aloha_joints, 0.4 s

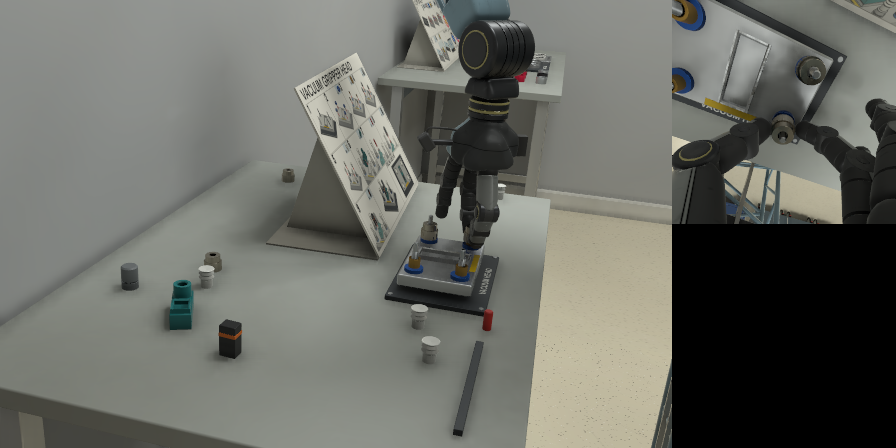R joints 20 89 14 134 19 -45 28, 297 23 67, 1 1 -100, 48 -88 0, 26, tips 0 -26 175, 30 95 176, 0 23 177, -30 94 176. Torso joints 909. Base. Camera 49 1141 488, 37 -86 -35, -91 -41 5
[0.343, 1.551, 0.247, 2.347, 0.336, -0.789, 0.495, 0.17, 0.000, -0.026, 0.175, 0.030, 0.095, 0.176, 0.000, 0.023, 0.177, -0.030, 0.094, 0.176, 0.909, 0.000, 0.000, 0.000]

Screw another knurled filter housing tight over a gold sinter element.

[0.044, 1.499, 0.086, 2.343, 0.136, -0.702, 0.129, 0.16, 0.000, -0.025, 0.174, 0.030, 0.095, 0.176, 0.000, 0.023, 0.177, -0.030, 0.095, 0.176, 0.909, 0.000, 0.000, 0.000]
